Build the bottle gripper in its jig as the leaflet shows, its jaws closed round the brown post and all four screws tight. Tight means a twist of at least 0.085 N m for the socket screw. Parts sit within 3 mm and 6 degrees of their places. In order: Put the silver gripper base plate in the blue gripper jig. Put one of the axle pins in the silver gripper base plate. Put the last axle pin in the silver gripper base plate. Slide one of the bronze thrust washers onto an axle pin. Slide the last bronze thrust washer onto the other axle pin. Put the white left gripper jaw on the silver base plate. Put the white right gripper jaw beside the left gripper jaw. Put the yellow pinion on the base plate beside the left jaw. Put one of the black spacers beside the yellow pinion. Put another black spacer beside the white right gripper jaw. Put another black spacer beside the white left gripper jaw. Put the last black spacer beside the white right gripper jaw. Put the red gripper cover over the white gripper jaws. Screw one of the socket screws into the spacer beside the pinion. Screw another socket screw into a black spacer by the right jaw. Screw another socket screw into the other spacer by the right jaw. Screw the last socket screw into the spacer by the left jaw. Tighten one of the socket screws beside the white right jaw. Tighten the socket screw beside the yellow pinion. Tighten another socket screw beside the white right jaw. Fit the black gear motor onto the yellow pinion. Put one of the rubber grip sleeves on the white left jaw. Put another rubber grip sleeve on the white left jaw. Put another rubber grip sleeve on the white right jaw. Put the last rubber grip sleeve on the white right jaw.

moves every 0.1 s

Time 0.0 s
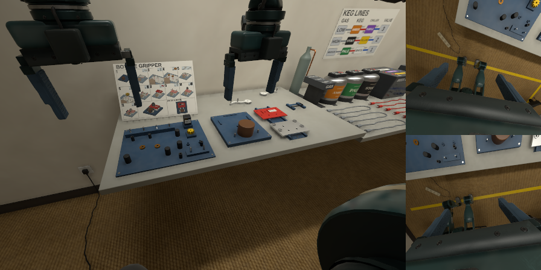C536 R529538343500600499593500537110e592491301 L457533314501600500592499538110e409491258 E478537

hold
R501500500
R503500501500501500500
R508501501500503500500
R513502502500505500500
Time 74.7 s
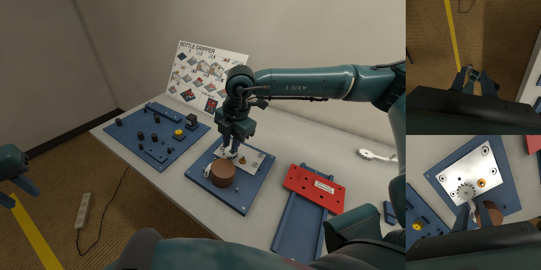C542 R524592337501600500560499420024e595531318 L400588293501600499577500564032e370525224 E482542

R543489502500544500510
R552497503499549500500
R556500502499550500500
R557501502500551500500
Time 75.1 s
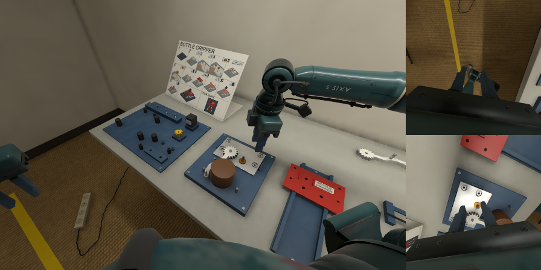C542 R548589338501600498486498401034e611533306 L400588293501600499577500564032e370525224 E482542

R558501503500552500500
R558502503500551500500
R558502503500550500500
R558502503500551499500
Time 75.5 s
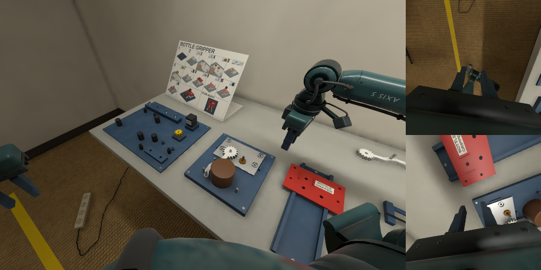C542 R570590339499600498427498431034e624537288 L400588293501600499577500564032e370525224 E482542

R558503503500551499500
R557503504500551500500
R558504504500551500500e508507473
R559504503500551499500e506507478
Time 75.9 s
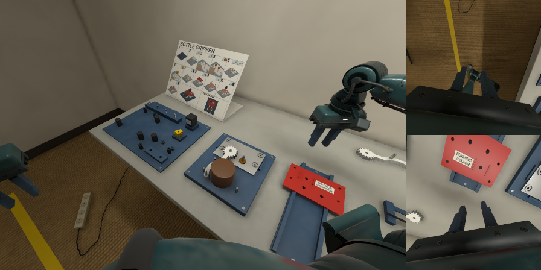C542 R598591340499600498401499510034e629539275 L400587293501600499577500564032e370525224 E482542

R558504503500550499500e504506482
R558504504500551499500e502505486
R557505504500551499500
R558506504500551499500
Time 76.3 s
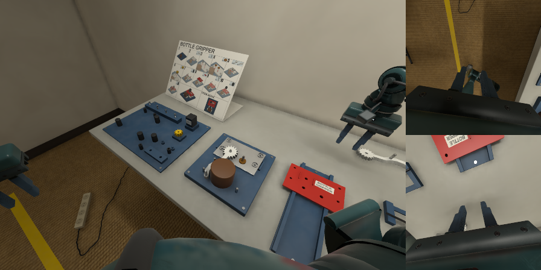C542 R623593341499600498436501577034e631542268 L400587293501600499577500564032e370525224 E482542

R557507503500550499500
R557506504501550499500
R558507504501551499500
R555510504500549499500
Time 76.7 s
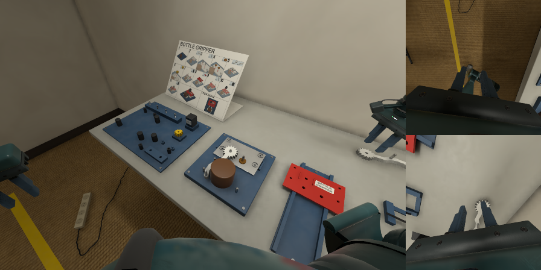C542 R645596342499600499497501600034e631541270 L400587293501600499577500564032e370525224 E482542

R550513504500546499500
R540518504500538498500
R526522503500525498500
R513522502500513499500
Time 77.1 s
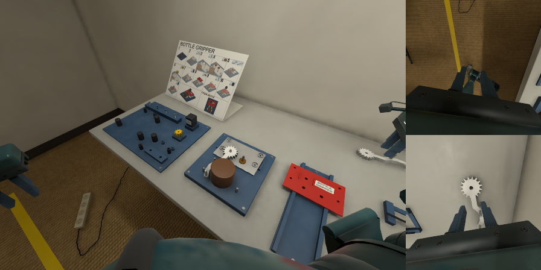C542 R663604343500600499552501585034e628539277 L400587293501600499577500564032e370525224 E482542

R504518501
R500511501
R499506501500500500500
hold
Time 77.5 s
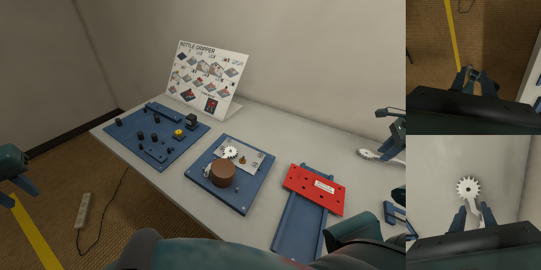C542 R664608343501600499554501584034e628540280 L400587293501600499577500564032e370525224 E482542

hold
hold
R499503500
R499506500
R499509500
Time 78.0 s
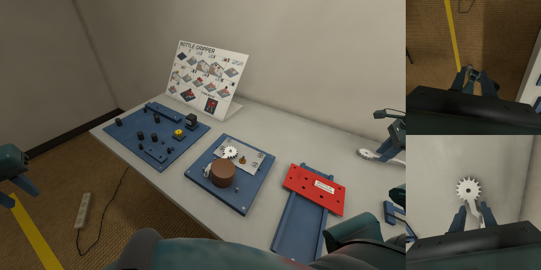C542 R663610343501600499554501584034e627540280 L400587293501600499577500564032e370525224 E482542

R499509500
R499507500
R499504500
R499502500
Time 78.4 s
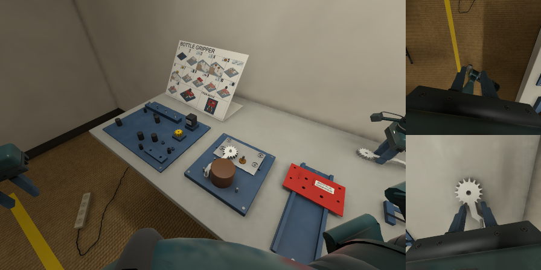C542 R663613343501600499554501584034e627540280 L400587293501600499577500564032e370525224 E482542

hold
hold
R501500500500500500466
hold
R500500500
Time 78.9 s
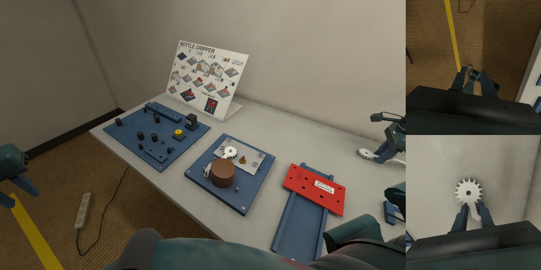C542 R663613343501600499554501584022e627540280 L400587293501600499577500564032e370525224 E482542

hold
hold
hold
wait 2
R500495500
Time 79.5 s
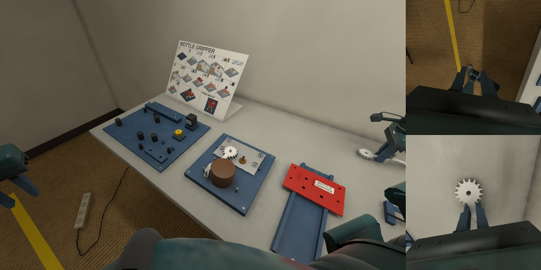C542 R663613343501600499554501584013e627540280 L400587293501600499577500564032e370525224 E482542

R499490500500498500500
R495483499501490500500
R488479498500480500500
R476480497500467499500
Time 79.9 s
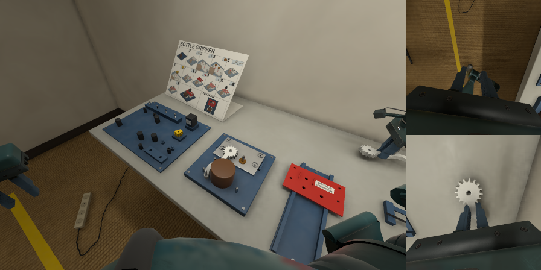C542 R662608343501600500545500589013e629540276 L400587293501600499577500564032e370525224 E482542

R464484496500456499500
R455486495500450500500
R450488494499448500500e503502483
R447489493499447500500e502504486
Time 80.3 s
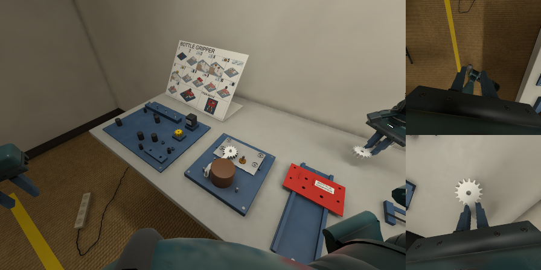C542 R642600341502600500471501596013e631539267 L400587293501600499577500564032e370525224 E482542

R447490494499448500500
R446491494499447500500
R446492493499447500500
R446491493499448500500
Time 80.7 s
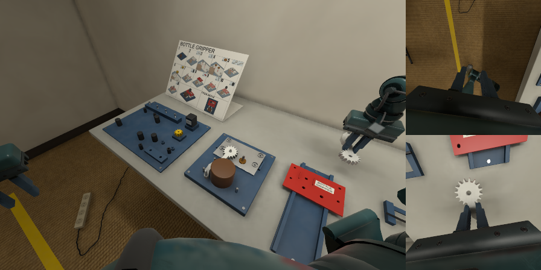C542 R620596338502600500412502547013e632540265 L400587293501600499577500564032e370525224 E482542

R446491494499448500500
R446493494499447500500
R446493494499447500500
R447493494499448500500
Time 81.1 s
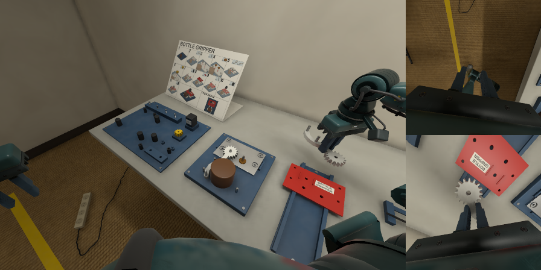C542 R597593336502600501404502471013e631539269 L400587293501600499577500564032e370525224 E482542

R447493494499448500500
R446493493499448500500
R447494493499448500500
R447494494499448500500
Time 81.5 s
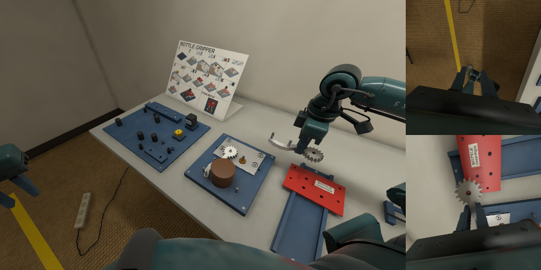C542 R574590333501600501453501412013e627538281 L400587293501600499577500564032e370525224 E482542

R447495494499448500500e482494538 Le500500499
R446495494499447500500
R447495494499447500500
R448498493499448500500
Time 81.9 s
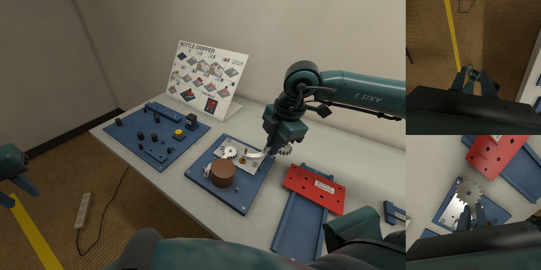C542 R550588331500600499529499404013e617536298 L400587293501600499577500564032e370525224 E482542

R451500494499450500500
R461505495499457500500e471496529
R471509497499466501500
R485512498500480501500
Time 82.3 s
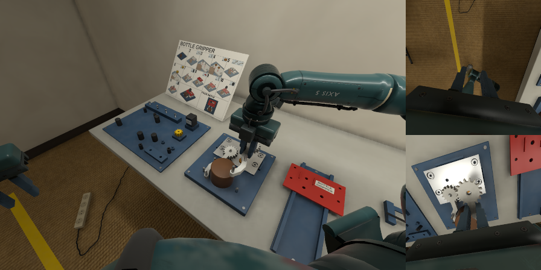C542 R534589329501600498578498437013e605534311 L400587293501600499577500564032e370525224 E482542

R494512499500491501500
R499509500500497500500
hold
R500502500
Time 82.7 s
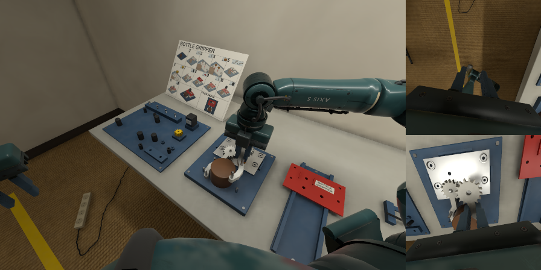C542 R532593328500600498585499448013e604536312 L400587293501600499577500564032e370525224 E482542

hold
hold
hold
R500502500
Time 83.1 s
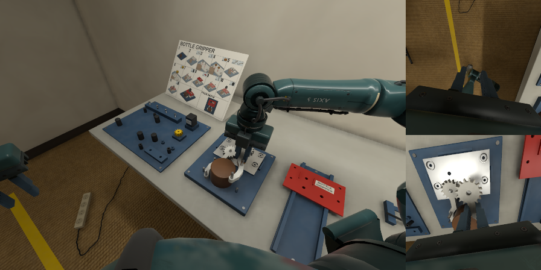C542 R532594328500600498585499448013e604536312 L400587293501600499577500564032e370525224 E482542

R500505500
R500510500
R500513500
R499511500
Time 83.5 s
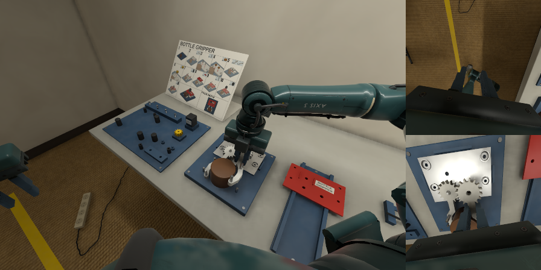C542 R532598328500600498585499448013e604537312 L400587293501600499577500564032e370525224 E482542

R499509500
R500506500
R500503500499500501500
R500501500
